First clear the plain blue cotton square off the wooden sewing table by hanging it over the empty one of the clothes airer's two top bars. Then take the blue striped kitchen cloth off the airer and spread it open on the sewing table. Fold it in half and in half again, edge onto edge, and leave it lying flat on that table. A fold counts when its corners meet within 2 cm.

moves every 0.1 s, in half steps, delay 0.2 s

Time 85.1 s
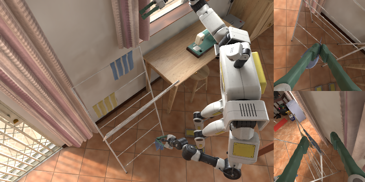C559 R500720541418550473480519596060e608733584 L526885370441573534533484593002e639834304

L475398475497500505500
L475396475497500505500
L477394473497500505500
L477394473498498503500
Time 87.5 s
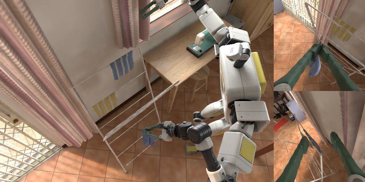C559 R500720541418550473480519596060e608733584 L503769348424560522528500596002e589751273

L492440505500496504500e497440508
L494438506500496504500e497444508
L496436507501496506500e498444511
Re502500501 L496432510502496504500e499440513
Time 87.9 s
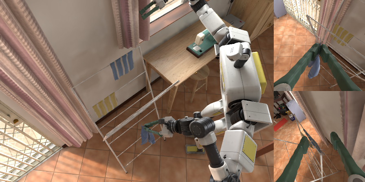C559 R500720541418550473480519596060e608732584 L501755349421558520525501597002e589739274

Re503498502 L497424512501496506500e501432517
L496422514500494504500e502428520
L495412516501494506500e504422528
L493396519500492507500e508412533
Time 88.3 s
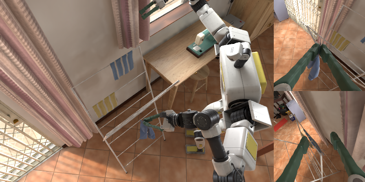C559 R500721541418550473480519596060e608732584 L501742351419555519523501597002e589728276

L490394527500492507500e503414540
L486396534502492508500e497418550
L471412550502494508500e485426561
L454430566500494507500e481426571
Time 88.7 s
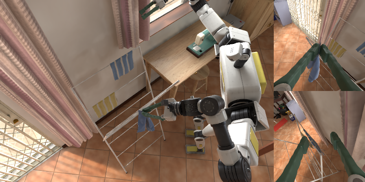C559 R500720541418550473480519596060e608732584 L498717357415551514517500599002e590706286

L440458576e472438579
L433478583e460458579
L431500587501500503500e450476580
L431508587
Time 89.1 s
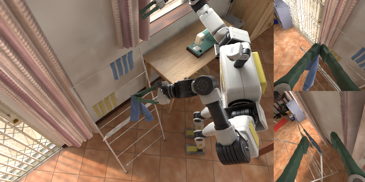C559 R500721541418550473480519596060e608732584 L487707372414549512514501599002e583693304

L437526578
L443546568
L462568545
L482582522e474530500
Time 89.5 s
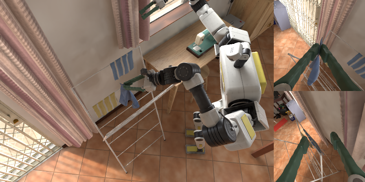C559 R500721541418550473480519596060e608732584 L473711389413548512514501599002e573692319

L494588506e482532484
R502498497 L501590498
L503574499
L500560500
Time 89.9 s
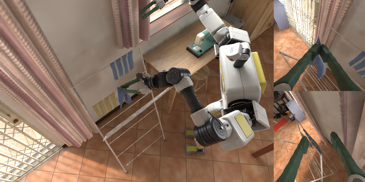C559 R500720541418550473480519596060e608732584 L470730392413547512514501599002e568699318

L499532502
hold
L502502501
hold
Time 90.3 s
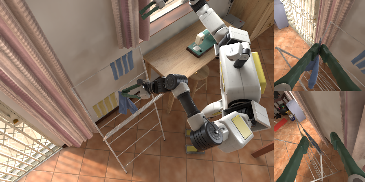C559 R500721541418550473480519596060e608732584 L470738392413548512514501599002e566702316

L500500500
hold
hold
L512510484
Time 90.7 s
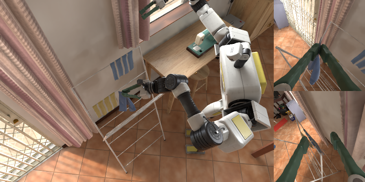C559 R500720541418550473480519596060e608732584 L470738392413548512514501599002e565702316

L527520468
L534526457e520514453
L536528454e523514453
L535530456e524514454
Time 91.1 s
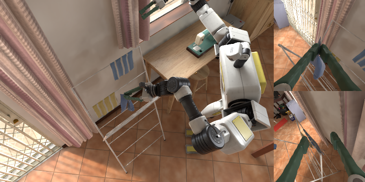C559 R500721541418550473480519596060e608732584 L474741388413547512514501599002e567704312

L534530457
L534530457
L534532457
L534534457
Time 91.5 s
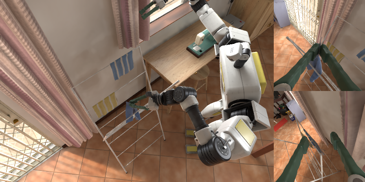C559 R500721541418550473480519596060e608732584 L483748377413547512514501599002e573709299

L534536457
L533538459
L531540463501502498500
L527544465501504498500
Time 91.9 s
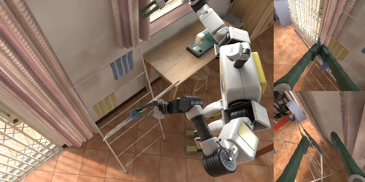C559 R500720541418550473480519596060e608732584 L490756368413547512514501599002e579715289

L524548470500506500500e536542454
L519556477500510500500
L514558485500514500500
L506560490502516501500
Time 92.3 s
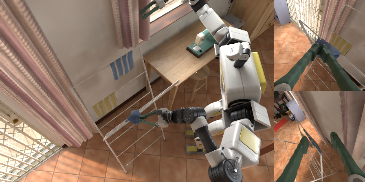C559 R500720541418550473480519596060e608732584 L495766361414548516519500598002e586725280

L503562495502516501500
L500560500501514503500
L496556507501512503500
L490552515500508500500
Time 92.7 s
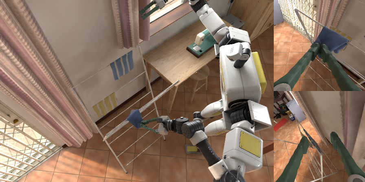C559 R500720541418550473480519596060e608732584 L496780360415547525529500596002e593738272

L486548519500506500500e489514503
L481542523
L479536527
L479534527
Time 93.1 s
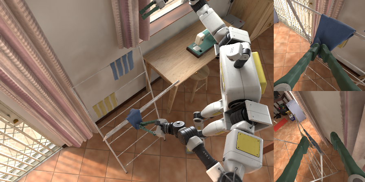C559 R500721541418550473480519596060e608732584 L493790364417547529533501594002e591743273

L483530523
L491518514
hold
hold
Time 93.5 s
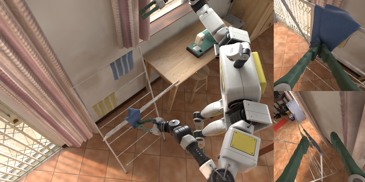C559 R500721541418550473480519596060e608732584 L490796369416547529533501594002e585744276

hold
hold
hold
hold
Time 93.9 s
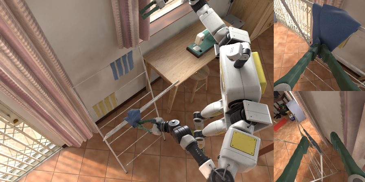C559 R500720541418550473480519596060e608732584 L490796369417547529533500594002e585744276

hold
L500500500
hold
hold
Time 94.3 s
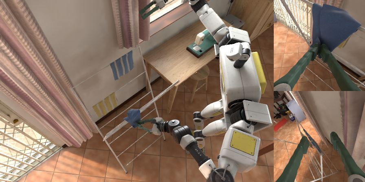C559 R500720541418550473480519596060e608732584 L490796369417547529533501594002e585744276

L504484493
L513460482
L521440473
L525426471
L519418477500496500500e523458493
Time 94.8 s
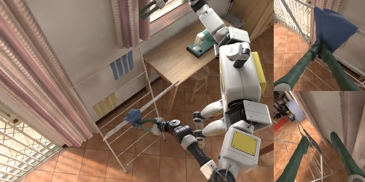C559 R500721541418550473480519596060e608732584 L491791366416547529533501594002e589742273

L510414485501490498500e501448510
L500414496499486497500e479440527
L495416504498484496500e466430540
L487412513498482499500e458418552
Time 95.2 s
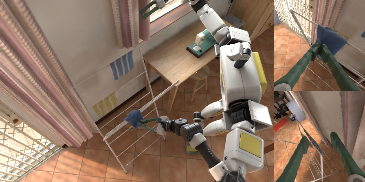C559 R501720541418550473480519596060e608732584 L495775362416546527531500595002e592736273

L483412520498482499500e456412562
L475420532498484499500e455414571
L465430544498488499500
L457444553
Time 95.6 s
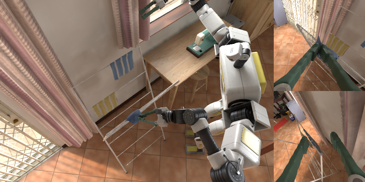C559 R500720541418550473480519596060e608732584 L493754365414548516518500598002e583716286

L451454559
L449460562
L451464564
L454482558e468478562
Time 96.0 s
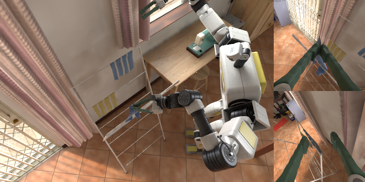C559 R500721541418550473480519596060e608732584 L483742377414549512514500599002e573706301

L458508552
L469534537501500503500
L483554520
L501558498
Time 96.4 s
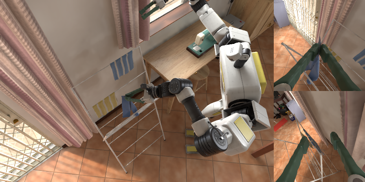C559 R500721541418550473480519596060e608732584 L473741389413548512514501599002e566704313

L517550480
L527532468e515512465
L533516459
L537506457
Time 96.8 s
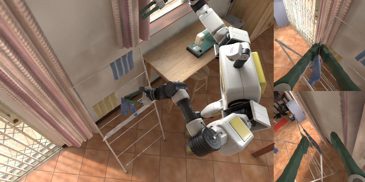C559 R500721541418550473480519596060e608732584 L474752387413548512514500599002e566709308

L536510454
L532514456
L531520458
L531524463
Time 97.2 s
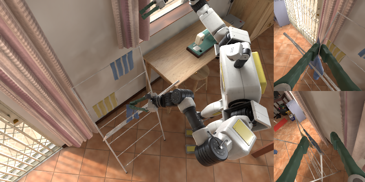C559 R500721541418550473480519596060e608732584 L482754378413547512514500599002e572712298

L528528466
L526532467
L524536470500504500500e527528460
L520538475500508500500
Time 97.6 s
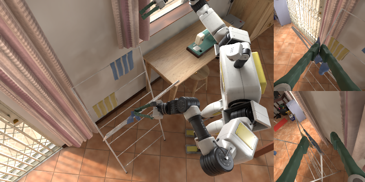C559 R500720541418550473480519596060e608732584 L489760370413548512514500599002e577717290

L516540479500510500500
L510542488501514498500
L506542494502518501500
L501542498502518501500
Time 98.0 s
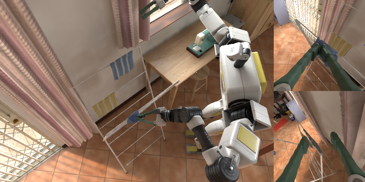C559 R500721541418550473480519596060e608732584 L493768365414548517520501598002e583727281

L499542502502516501500
L496538507502512501500
L492534509499508502500
L490530512
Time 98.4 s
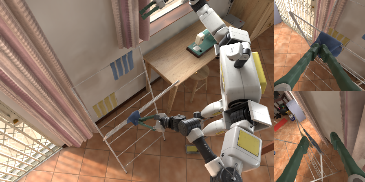C559 R500720541418550473480519596060e608732584 L493777365416547526530500595002e588735275

L488528516e484502507
L491522514
hold
hold
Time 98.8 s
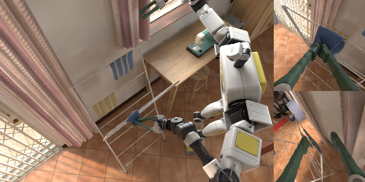C559 R500721541418550473480519596060e608732584 L490784367417547529533501594002e586738276

hold
hold
hold
hold
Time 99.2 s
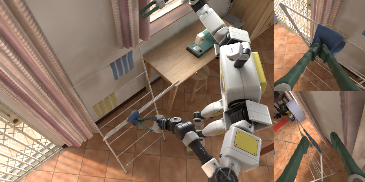C559 R500720541418550473480519596060e608732584 L490785368417547529533501594002e586738276

hold
hold
hold
hold
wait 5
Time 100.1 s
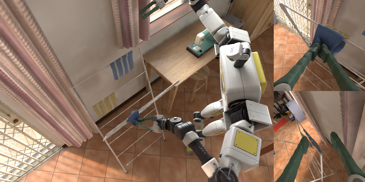C559 R500721541418550473480519596060e608732584 L490785368417547529533501594002e586738276

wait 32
L500500500502500501520
L501500498
L501500498500500500538
L501500498
L501500498
hold
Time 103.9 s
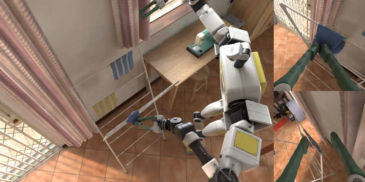C559 R500720541418550473480519596060e608732584 L490785368416546529533500594020e587739276

hold
hold
hold
hold
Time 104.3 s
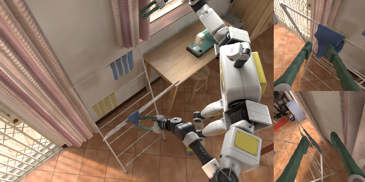C559 R500721541418550473480519596060e608732584 L491785367416547529533500594040e587739275

hold
hold
hold
hold
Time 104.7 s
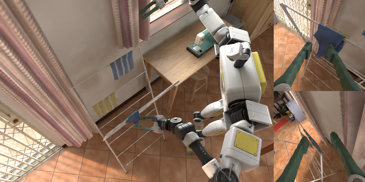C559 R500721541418550473480519596060e608732584 L491785367416547529533500594040e587739275

hold
hold
hold
hold
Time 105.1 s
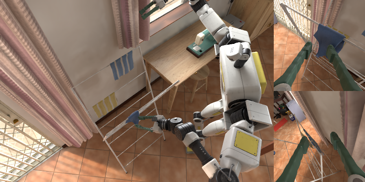C559 R500721541418550473480519596060e608732584 L491785367416547529533500594040e587739275

hold
hold
hold
hold
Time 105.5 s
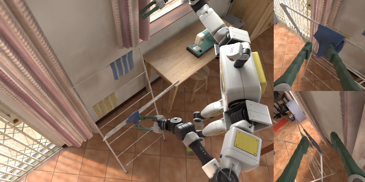C559 R500721541418550473480519596060e608732584 L491785367416547529533500594040e587739275

hold
hold
hold
hold
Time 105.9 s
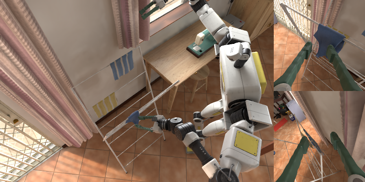C559 R500721541418550473480519596060e608732584 L491785367416547529533500594040e587739275

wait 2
R493506481500502504500 L514500478
R485514460495506511500e511514509 L527500453
R479524435494510517500e519518514 L533500433
R476530419492512524500e508526510 L533498421500498500514
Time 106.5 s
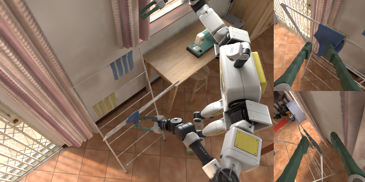C559 R499721539417549473480519596060e608733584 L492785366416547529533500594040e589740274

R472536409490512527500 L519500410502496501500
R468534404488512530500 L497496404501492503530
R465540405488514530500 L482502397501490503500
R467538406488514530500 L475500397500490504535
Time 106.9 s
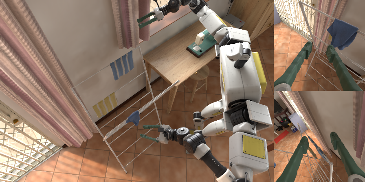C559 R494727523408534479486522597060e608738585 L498784349416546528532500595040e607746265

R471534411489512529500e444550465 L475498404501490506500
R474530417490512527500e445558460 L480498415502490504514
R479526435493512522500e450570459 L485498437501492503500
R482522453496510514500e461564464 L490498463499494502500
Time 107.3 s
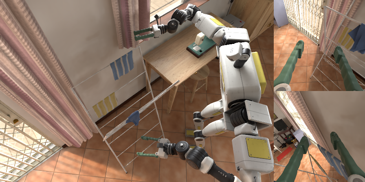C559 R486736501401509488490528596060e593752577 L493784325412543522524500597086e621753261

R484520466496508510500e471538470 L494500480
R485518467496508510500e478504479 L496500483500496500500
R487514464496508510500e476472478 L496500483
R480520461496516507500e457456456 L497498486501498503500
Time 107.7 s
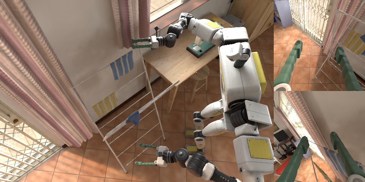C559 R482741490400499495495531595060e585760569 L491784317411543518520500598090e623753261

R466536453496526500500e431456419
R460536458495532492500e427498402
R464526475497532486500 L498500499
R471530494497528479500
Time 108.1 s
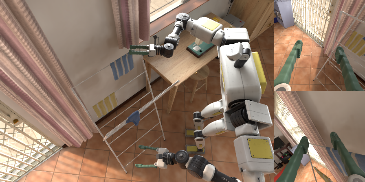C559 R477746481400497510508533594060e573755555 L490784315411542517519500598090e624753261

R479518508496526476500
R483516515498526473500 L501498503
R482516517499524471500
R482514517501524472500
